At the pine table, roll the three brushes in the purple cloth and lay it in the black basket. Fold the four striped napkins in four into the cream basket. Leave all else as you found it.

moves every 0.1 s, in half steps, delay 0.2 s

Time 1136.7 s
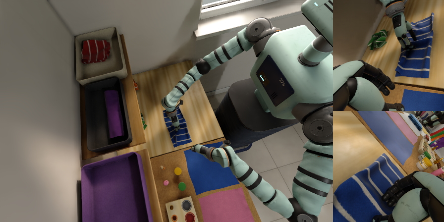C566 R498733326500600500526500403024t513520605i518557605m503557605e541675397 L528705280500600500591500459025t513480604i518442605m503442605e603658220

Rt500505500i500494500m500496500
Rt500505500i500494500m500496500
R501502503t500505500i500494500m500495500
Rt500506499i500494499m500495500
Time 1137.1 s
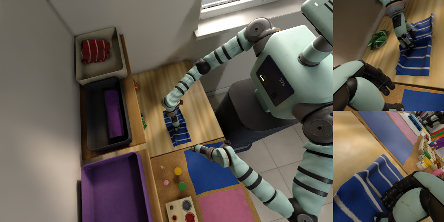C566 R498733326500600500526500403015t513524605i518552606m503552605e541675397 L528705280500600500591500459025t513480604i518442605m503442605e603658220

Rt500506499i500493499m500495500
Rt500506500i500493499m500495500
Rt500505500m500495500
Rt500506500i500499500m500495500
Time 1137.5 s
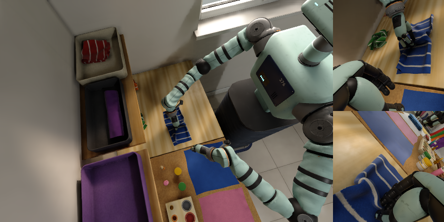C566 R498733326500600500526500403004t513529605i518546606m503546605e541675397 L528705280500600500591500459025t513480604i518442605m503442605e603658220

Rt500501499m500494499
Rt500505499i500497499m500498499
Rt500509497i499493498m500497498
Rt501514496i499491497m501497498
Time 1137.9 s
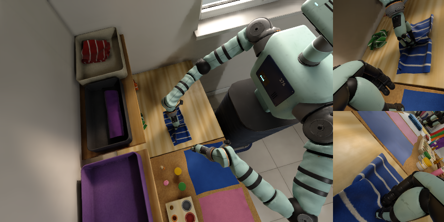C566 R498733326500600500526500403001t513530606i518544606m503543606e541675397 L528705280500600500591500459025t513480604i518442605m503442605e603658220

Rt501514496
hold
Ri499492497m500496498
hold
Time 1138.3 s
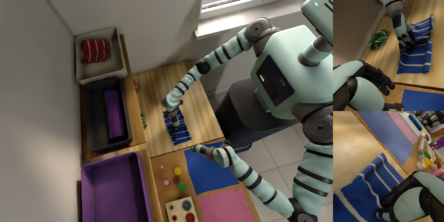C566 R498733326500600500526500403000t513530605i518543606m504543606e541675397 L528705280500600500591500459025t513480604i518442605m503442605e603658220

R501496503
R501488503
R502480501
R504474501
R503474503
R501476503
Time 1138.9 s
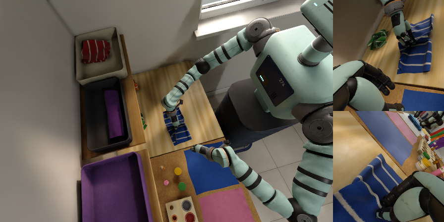C566 R498731326500600500526500403000t513530605i517543606m503543606e540675398 L528705280500600500591500459025t513480604i518442605m503442605e603658220

R501476503
R501476503
R502474501
R502470501
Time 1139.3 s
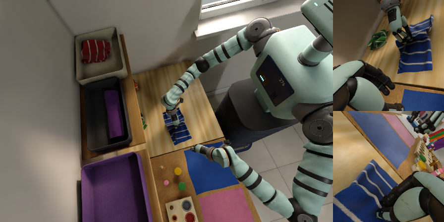C566 R498726326500600500526500403000t513530605i517543606m503543606e539674400 L528705280500600500591500459025t513480604i518442605m503442605e603658220

R502466501
R501466503
R501466503
R502466501
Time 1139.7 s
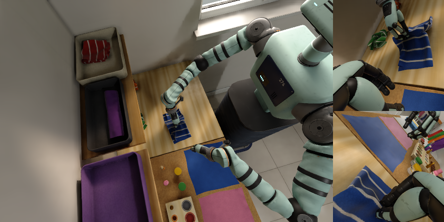C566 R498721326500600500526500403000t513530605i517543606m503543606e538672401 L528705280500600500591500459025t513480604i518442605m503442605e603658220

R504466501
R503466503
R501462503
R502454501
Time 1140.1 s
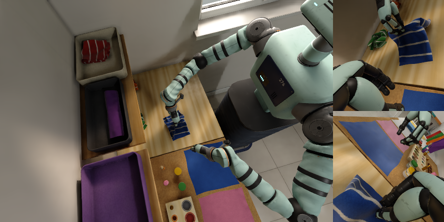C566 R499714326500600500526500403000t513530605i517543606m503543606e536670403 L528705280500600500591500459025t513480604i518442605m503442605e603658220

R501448503
R501444503
R502444501
R500444500
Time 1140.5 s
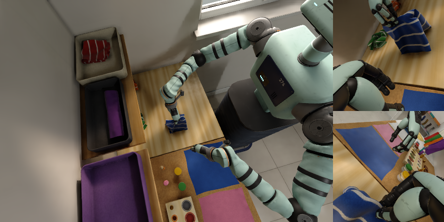C566 R498704326500600500526500403000t513530605i517543606m503543606e534666405 L528705280500600500591500459025t513480604i518442605m503442605e603658220

R502458501
R502480501
hold
hold
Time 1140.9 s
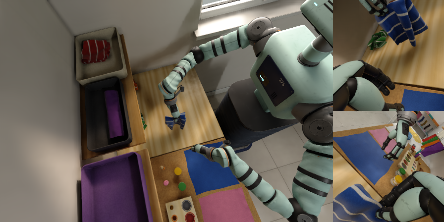C566 R498693326500600500526500403000t513530605i517543606m503543606e531661406 L528705280500600500591500459025t513480604i518442605m503442605e603658220

hold
hold
R501498503
hold
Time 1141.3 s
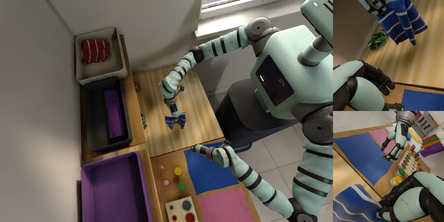C566 R498693326500600500526500403000t513530605i517543606m503543606e531660406 L528705280500600500591500459025t513480604i518442605m503442605e603658220

hold
hold
hold
hold
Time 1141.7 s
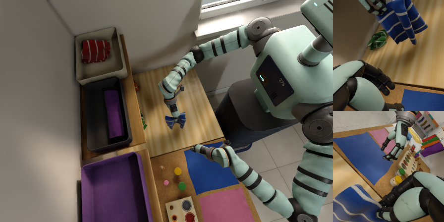C566 R498693326500600500526500403000t513530605i517543606m503543606e531660406 L528705280500600500591500459025t513480604i518442605m503442605e603658220

hold
R498470512496510499500
R495444520494520500500
R495436521494524500500
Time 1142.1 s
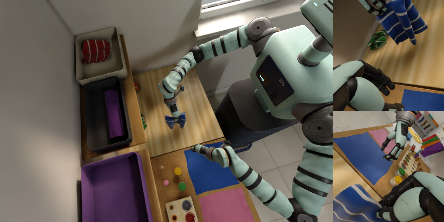C566 R498693326500600500526500403000t513530605i517543606m503543606e531661406 L528705280500600500591500459025t513480604i518442605m503442605e603658220

R493434521492524497500
R493434521492524497500
R493438521492524499500
R493438521494524500500
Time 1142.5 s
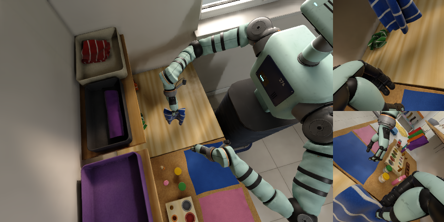C566 R497680330500600495509495401000t513530605i517543606m503543606e530656413 L528705281500600500591500459025t513480604i518442605m503442605e603658220

R491436520494524500500
R489436520491524501500
R487434521489524502500
R484434522488526504500e503484522
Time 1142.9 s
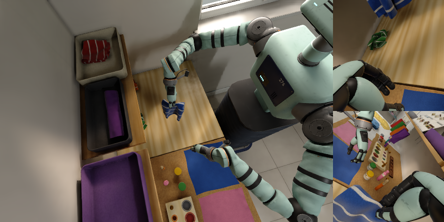C566 R495667334499599490490490401000t512530605i517543606m503543606e529650420 L528705280500600500591500459025t513480604i518442605m503442605e603658220

R484436522488528504500
R484436522488526504500
R484436522487526506500
R485434520487528506500
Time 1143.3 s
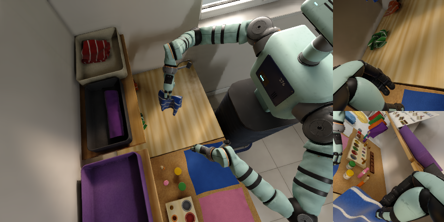C566 R491653338493598482471481406000t512530605i517543606m503543606e529646426 L528705280500600500591500459025t513480604i518442605m503442605e603658220

R485434520488526504500
R485434520488526504500
R485434520487528506500
R480434521489528507500
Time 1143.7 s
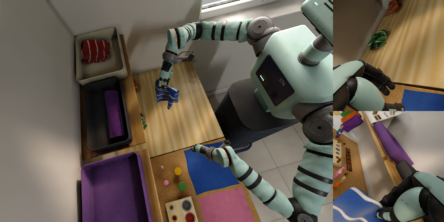C566 R487639342485596475453471416000t512530605i517543606m503543606e529640430 L528705281500600500591500459025t513480604i518442605m503442605e603658220

R476436521490528509500e496474501
R474434521492528512500e495476496
R474434521492530512500e494474494
R476434521490530511500
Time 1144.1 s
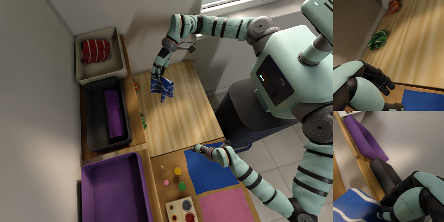C566 R481625347474592471439461431000t512530605i517543606m503543606e529633432 L528705281500600500591500459025t513480604i518442605m503442605e603658220

R476434521492530510500
R476432521492530510500
R474434521492528512500
R468444519494524513500
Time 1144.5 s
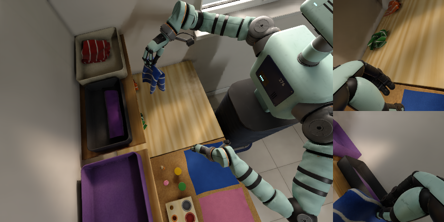C566 R475611351461588473428452449000t512530605i517542606m503544606e528626431 L528705281500600500591500459025t513480604i518442605m503442605e603658220

R461454516496520511500
R456458517497516509500
R459460516497516509500
R459460516497518509500
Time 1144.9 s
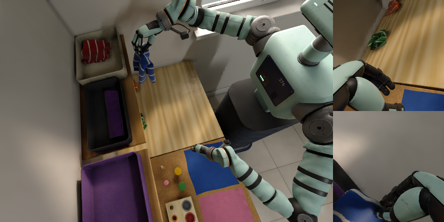C566 R467599355449583477424444465000t512530605i517542606m503544606e526620428 L528705281500600500591500459025t513480604i518442605m503442605e603658220

R456462517497516509500
R451472515497512508500
R443482512497508508500
R437488510498508506500
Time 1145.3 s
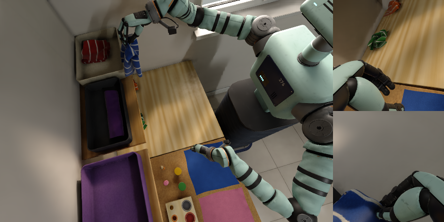C566 R456590359442579481424439476000t512530605i517542606m503544606e525616423 L528705281500600500591500459025t513480604i518442605m503442605e603658220

R442488510500506506500
R466492507501504504500
hold
hold
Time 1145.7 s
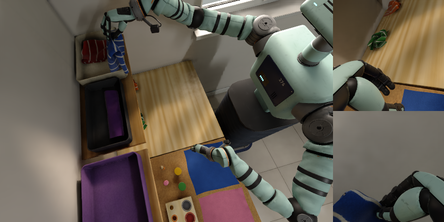C566 R442587361438577484425436481000t512530605i517542606m503544606e524613417 L528705281500600500591500459025t513480604i518442605m503442605e603658220

R503498503499500502500
hold
R502498501
hold
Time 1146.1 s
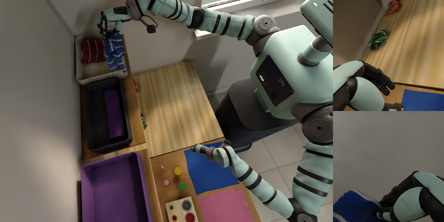C566 R441587361437576485426436482000t512530605i517542606m503544606e523613416 L528705281500600500591500459025t513480604i518442605m503442605e603658220

hold
R504496499
hold
hold
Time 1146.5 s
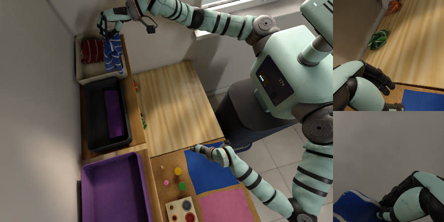C566 R441587361437576485426435482000t512530605i517542606m503544606e523614416 L528705280500600500591500459025t513480604i518442605m503442605e603658220

hold
hold
hold
hold
